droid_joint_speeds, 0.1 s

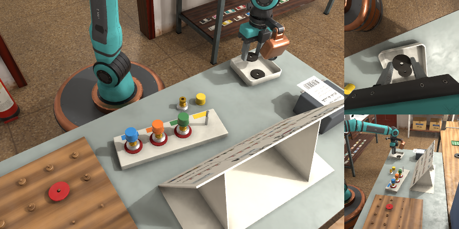R joints -11 2 105 0 73 43, 653 110 51, 0 0 -100, 54 84 0, 47. Camera 866 -693 664, -36 54 -76, 83 55 -1

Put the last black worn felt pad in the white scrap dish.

[-0.01, 0.02, 0.10, 0.00, -0.12, 0.01, 0.67]
